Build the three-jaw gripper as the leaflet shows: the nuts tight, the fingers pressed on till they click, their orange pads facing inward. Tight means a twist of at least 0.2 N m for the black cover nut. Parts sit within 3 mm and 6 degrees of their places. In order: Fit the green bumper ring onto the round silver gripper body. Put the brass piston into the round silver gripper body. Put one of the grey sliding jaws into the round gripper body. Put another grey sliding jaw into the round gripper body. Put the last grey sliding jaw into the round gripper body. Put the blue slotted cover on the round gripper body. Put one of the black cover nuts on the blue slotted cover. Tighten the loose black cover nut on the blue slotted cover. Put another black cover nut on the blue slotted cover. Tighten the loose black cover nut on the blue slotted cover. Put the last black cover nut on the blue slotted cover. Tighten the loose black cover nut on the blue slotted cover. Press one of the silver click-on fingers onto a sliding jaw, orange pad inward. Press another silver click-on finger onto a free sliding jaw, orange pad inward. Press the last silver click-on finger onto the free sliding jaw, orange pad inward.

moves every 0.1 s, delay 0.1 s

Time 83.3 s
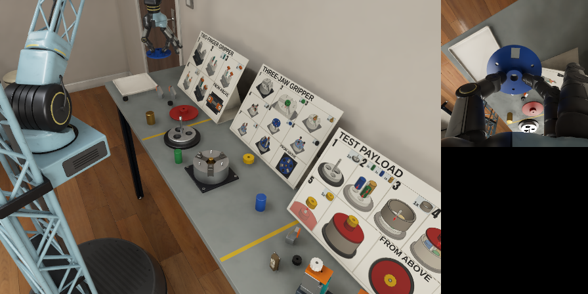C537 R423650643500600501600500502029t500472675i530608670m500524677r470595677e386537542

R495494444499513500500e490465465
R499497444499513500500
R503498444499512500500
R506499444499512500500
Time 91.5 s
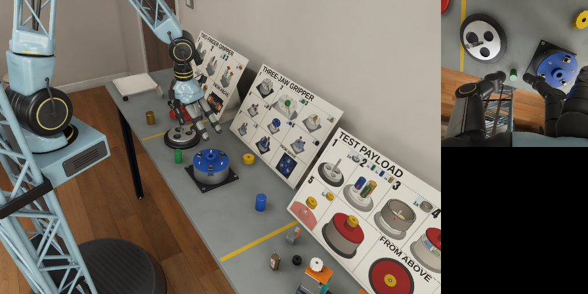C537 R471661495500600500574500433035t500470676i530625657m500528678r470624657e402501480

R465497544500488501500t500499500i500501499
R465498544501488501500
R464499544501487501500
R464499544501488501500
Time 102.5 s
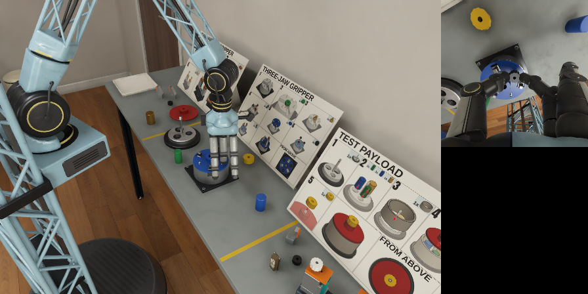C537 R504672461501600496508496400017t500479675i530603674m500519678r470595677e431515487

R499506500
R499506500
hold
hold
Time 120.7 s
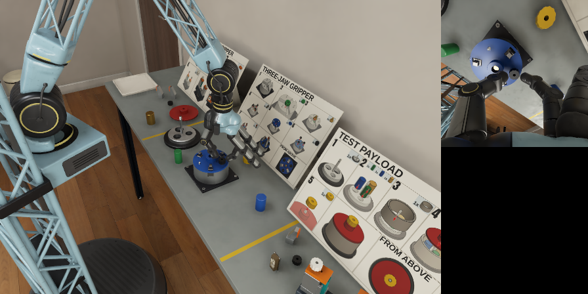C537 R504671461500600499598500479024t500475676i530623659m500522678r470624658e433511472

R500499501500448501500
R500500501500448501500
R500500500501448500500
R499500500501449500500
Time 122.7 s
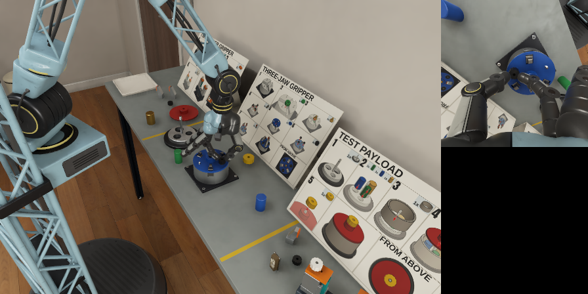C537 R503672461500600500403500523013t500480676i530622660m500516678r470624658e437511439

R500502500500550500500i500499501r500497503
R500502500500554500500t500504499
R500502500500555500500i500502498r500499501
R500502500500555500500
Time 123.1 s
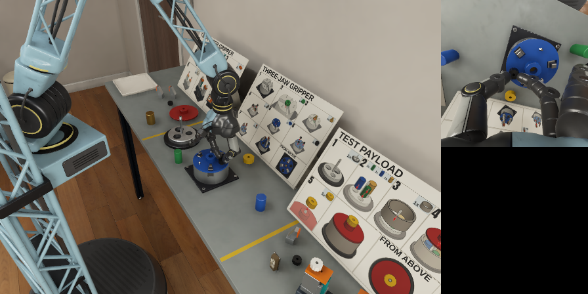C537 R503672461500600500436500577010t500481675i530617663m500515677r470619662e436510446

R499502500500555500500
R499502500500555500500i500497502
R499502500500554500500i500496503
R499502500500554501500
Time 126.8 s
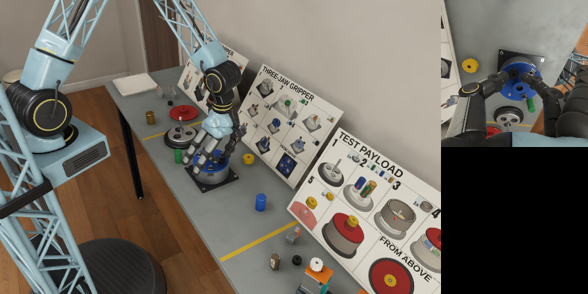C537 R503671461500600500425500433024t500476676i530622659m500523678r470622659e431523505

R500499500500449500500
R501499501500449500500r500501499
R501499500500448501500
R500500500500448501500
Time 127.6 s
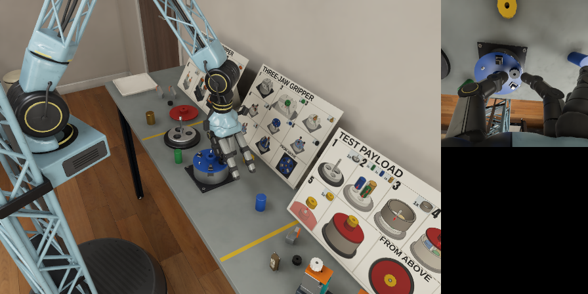C537 R503671461500600499562500421025t500475676i530624657m500523678r470625657e432514483

R500500501500448500500
R500499500500447501500
R500499500500447501500
R500500500501447500500
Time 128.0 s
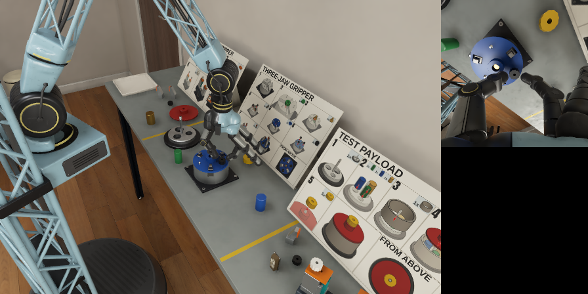C537 R504671461500600499599500486025t500475676i530624657m500523678r470625657e433511474

R500500501501447500500
R500499500500448500500
R500500500500449500500
R499500500500450500500
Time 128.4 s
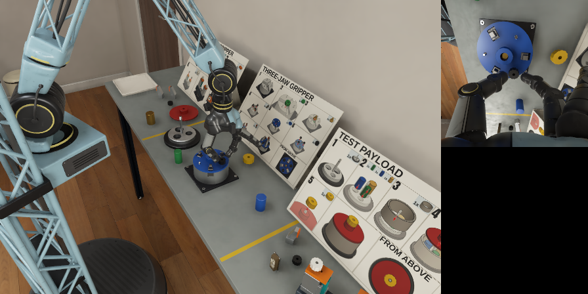C537 R504671461500600499581500558025t500475676i530624657m500523678r470625657e433510465

R499500500500450501500
R500500500500450501500e501500485
R500500501501449500500
R500500500501449500500
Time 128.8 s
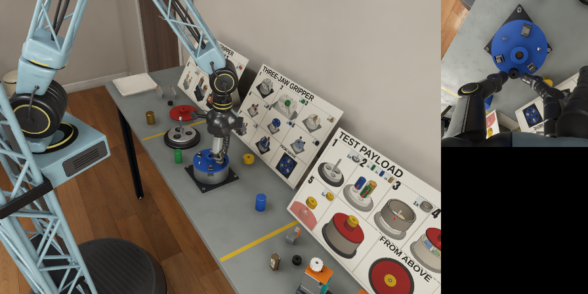C537 R503671461500600499522501598025t500475676i530624657m500523678r470625657e434509457

R499499499500450500500
R500500500500450500500
R500500500500449500500
R500500500500449500500
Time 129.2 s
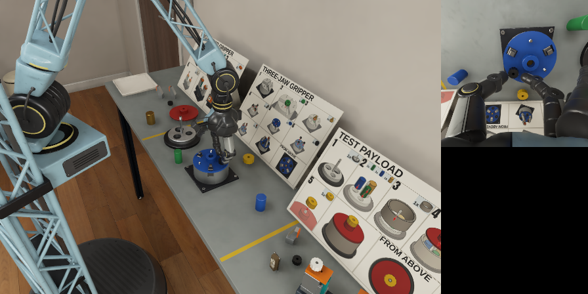C537 R503671461500600499450500587025t500475676i530624657m500523678r470625657e434510450

R500500500500450500500
R499501500500454500500t500504500m500496500
R499502499500460500500m500495500
R500504500500473500500t500504500m500495500
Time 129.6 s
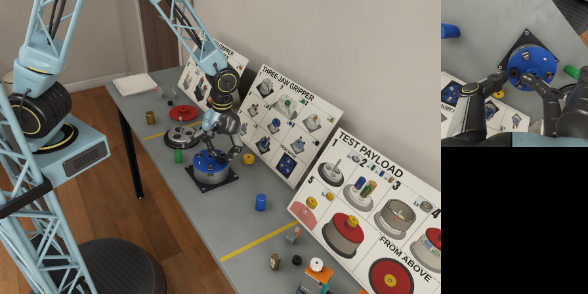C537 R503671461500600499406500535022t500476676i530624657m500521678r470625657e435510442

R500505501t500504500m500495500
R500504501501508500500t500504500m500496500
R500502500501525500500t500503499i500499501m500495498r500499501
R500501500500540500500t500504498i500495504m500493497r500495505
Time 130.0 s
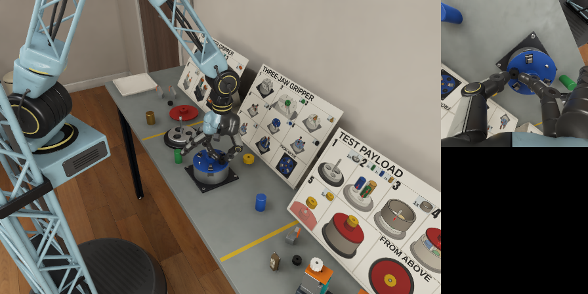C537 R503673461500600500404500527014t500480676i530624657m500517678r470625657e437511440

R500501500500549500500i500494505r500493506
R500501500500553500500i500493505m500495498
R499501499500555501500i500495504
R500502500500555501500i500496504r500496503
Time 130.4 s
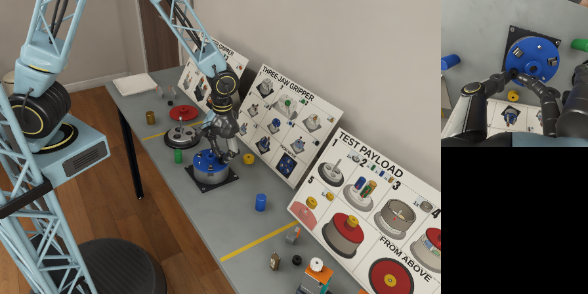C537 R503673461500600500435500576011t500481675i530619662m500515677r470619662e436510447

R500502500500555500500
R499501500500554500500i500497502m500496499r500496503
R499501500500554500500t500502500i500502498
R499502500500554501500i500503498
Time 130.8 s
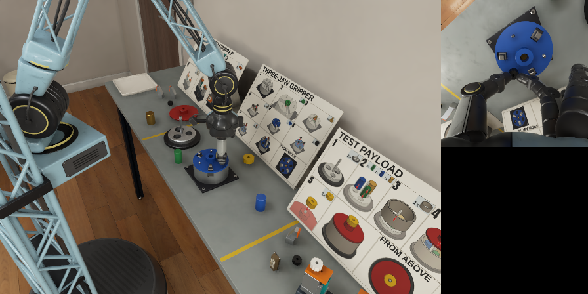C537 R503673461500600500506500600010t500481674i530615665m500515677r470615665e435510455

R499502500500555501500i500499501
R499502500500555500500e500503526
R499502500499554500500t500502500i500499500m500496499
R499502500499554500500
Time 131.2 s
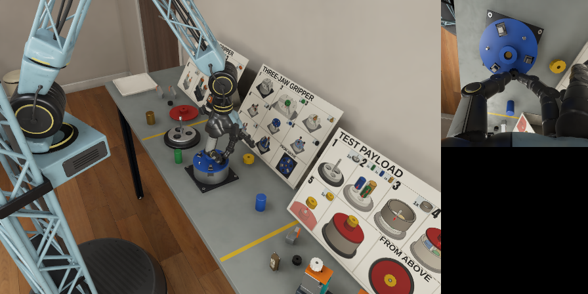C537 R504672461500600500580500560009t500482675i530614666m500515677r470614666e434511463

R499502500500554500500i500500499
R499502500500555500500i500499501
R499503500500555500500
R499503500500554500500
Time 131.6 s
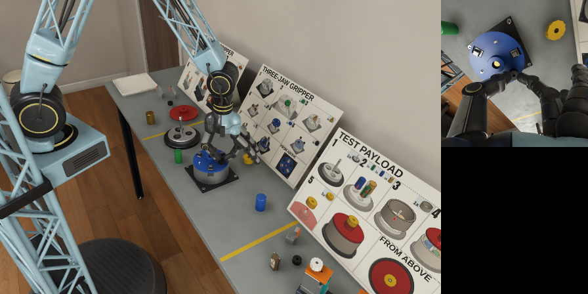C537 R504672461500600500599500488009t500482675i530615665m500515677r470614666e434512472

R498502500500554500500
R498503500500554500500
R498503500499555500500
R498503500500555500500
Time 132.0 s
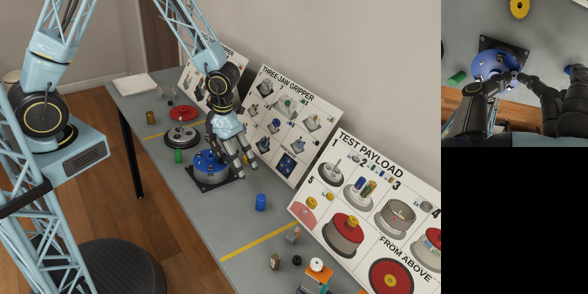C537 R504672461500600500563500423009t500483675i530614666m500515677r470614666e433514482

R499503501500554500500
R499503501500554501500t500503499i500498501m500493498r500498501
R499503501500554501500
R499503501499553500500t500504498i500496502m500491497r500496502
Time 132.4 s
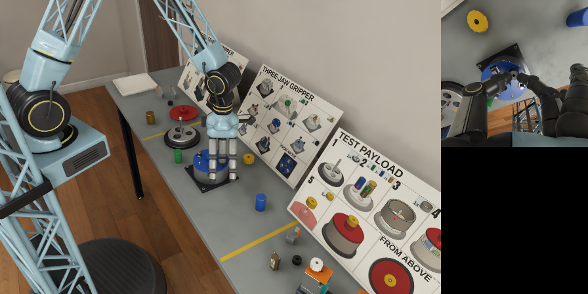C537 R503672461500600500491500400008t500483675i530612667m500515677r470612667e432518492

R498503501499552500500t500505499i500496503m500490497r500496503
R499503501500552500500t500505498i500495503m500489496r500495503
R499503501500551500500t500505498i500495503r500495503e500520532
R500504501499547500500t500505498i500495503m500489495r500495503
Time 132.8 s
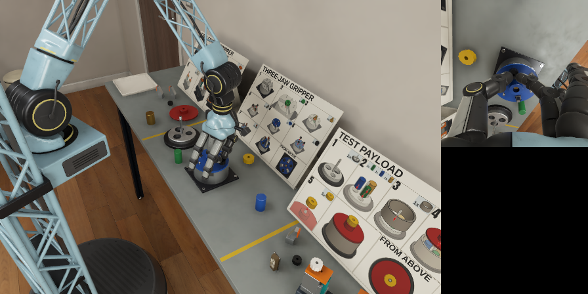C537 R503672461500600500427500432003t500485673i530607670m500512676r470607670e432523504

R500504501499540500500t500505498i500495503m500488495r500495503
R501504501500525500500i500495503m500487495r500495503
R501503500500510500500t500506498i500495502m500486494r500495502
Rt500507498i500495502m500485494r500495502
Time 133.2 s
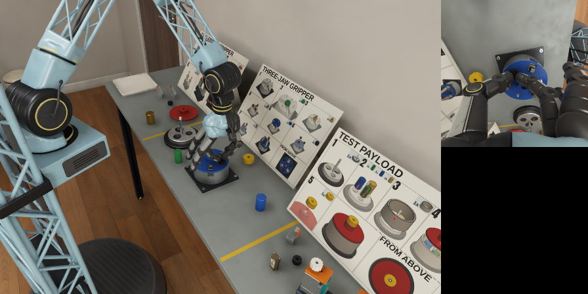C537 R503672461500600500404500472003t500486673i530602673m500512676r470602673e431529514

Ri500496502r500496502
R501503500500501500500
R501500500t500503499i500504498m500490496r500504498
R501497500500499500500t500496501i500516491m500501499r500516491
R501497500500487500500t500490502i500521487m500510501r500521487
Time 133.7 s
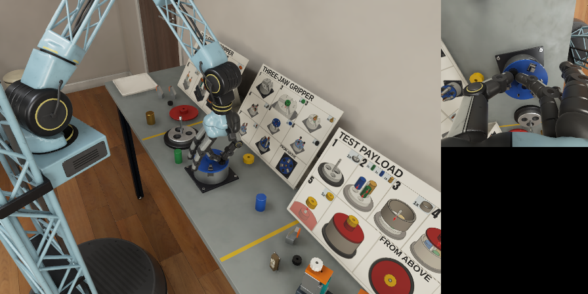C537 R503672461500600500404500473003t500486673i530598675m500512676r470598675e431529514

R501497500500473500500t500489503i500519487m500512502r500519487
R500499500500460500500i500514489r500514489
R500499500500453500500t500496501m500504501
R500499500500450500500t500498500
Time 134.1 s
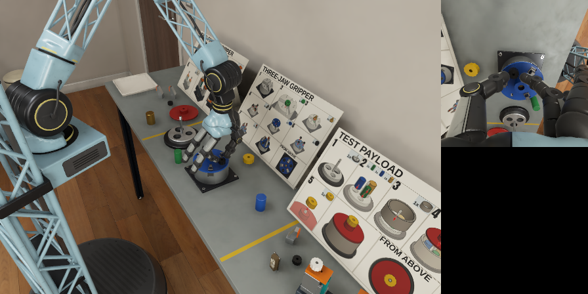C537 R503671461500600499419499442022t500477676i530621660m500522678r470621660e431525508

R501499500501449500500
R501500500501449500500
R500500500500448500500
R500500501500448500500
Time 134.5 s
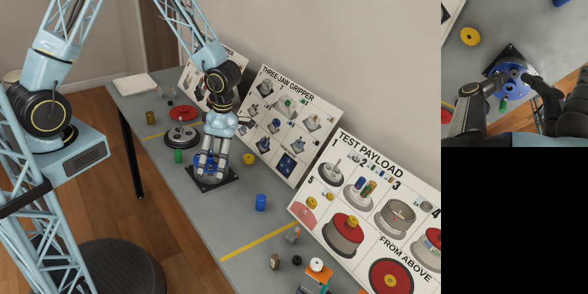C537 R503671461500600500479500402025t500475676i530625657m500523678r470625657e431519496

R500499501500448500500
R500499500501447501500
R500499500501447501500
R500500500500447500500
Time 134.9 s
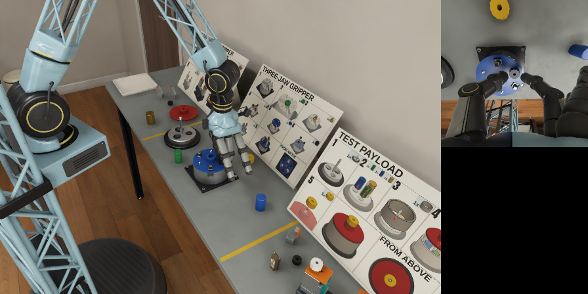C537 R503671461500600499552500415025t500475676i530625657m500523678r470625657e432514485

R500500500500447500500e501494480
R500500500501447500500
R501499501501448500500
R500499500500448500500
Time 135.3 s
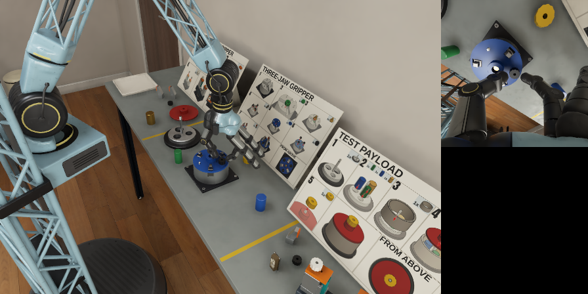C537 R503671461500600499597500475025t500475676i530625657m500523678r470625657e432512475

R500500500500447500500
R500500501500447500500
R500500500500448501500
R499499500500448501500
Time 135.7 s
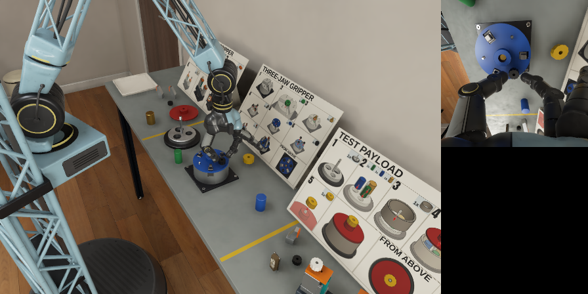C537 R504671461500600499587500549025t500475676i530625657m500523678r470625657e433510466

R500500500501448500500
R500500500501449500500
R499500500500450500500
R499500501500450500500
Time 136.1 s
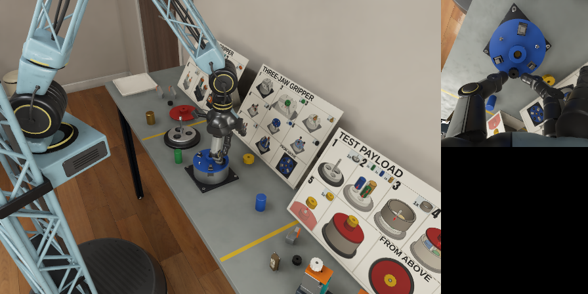C537 R503671461500600500530500595025t500475676i530625657m500523678r470625657e434510458

R500500500500449500500
R500500499500449500500
R500500500500450500500e502501485
R500500500500450500500
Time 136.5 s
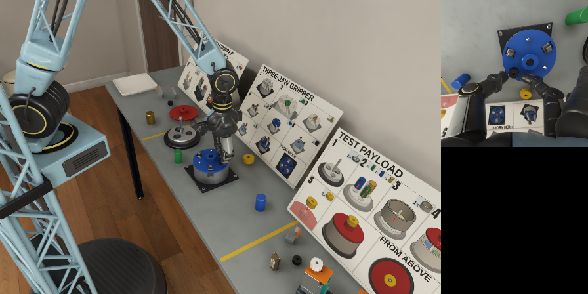C537 R503671461500600499458501591025t500475676i530625657m500523678r470625657e434509450

R500500500500450500500t500501500
R500501500500453501500t500504500m500496500
R500502500500459501500t500505500m500495500
R500504500501473500500t500505500
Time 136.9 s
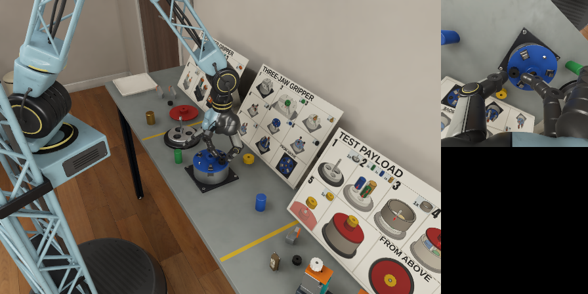C537 R503671461500600499409500541023t500476676i530625657m500523678r470625657e435510444

R499505500t500505500m500495500
R499504500500508500500t500502499i500499500m500497499
R500502501500525500500t500504498i500496503m500493497r500496503
R500502501500539500500i500494505r500493506
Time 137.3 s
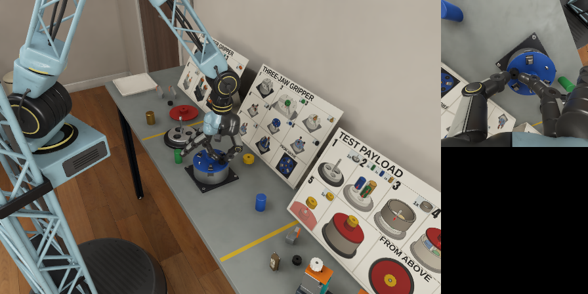C537 R503673461500600500403500522013t500480676i530624657m500517678r470625657e437511441

R500501500500548500500t500505499i500497503r500493506
R500501500500552500500i500496503m500495499r500494505
R499501500500553500500i500495504r500495504
R499502500500553501500i500495504
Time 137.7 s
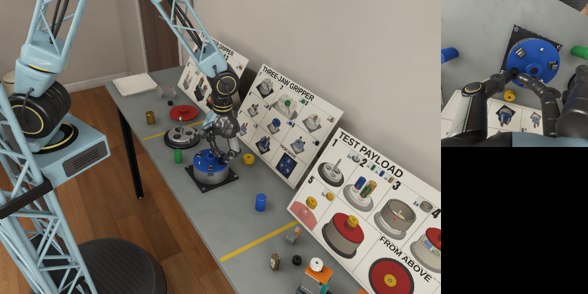C537 R504673462500600500434500575011t500481675i530619661m500515676r470617663e436510448

R499502500500553501500i500496503m500496499
R499502500500553501500
R498502500500553500500
R498502500500553500500
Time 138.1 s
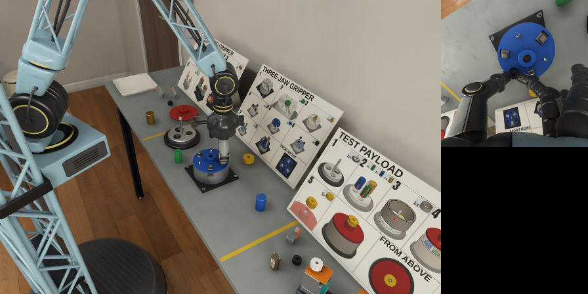C537 R504673461500600500493500600010t500481675i530614665m500515677r470614665e435510455

R498502501500552500500
R499503501500552501500i500499501m500495499r500499501
R499503501500553501500t500505498i500498502m500493498r500497501e500504526
R499503500500555500500i500496503m500492498r500497502
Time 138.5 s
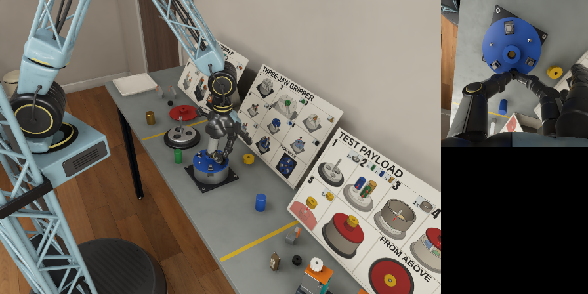C537 R504673461500600500569500572008t500482675i530614666m500514677r470614666e435511463

R499503501499555500500t500506498i500495503m500491497r500497502
R499503500500555500500t500506498m500491497r500496503
R499504500500555500500t500505498i500496503m500490496r500495503
R498504499500556500500t500504499i500496503m500489496r500495503
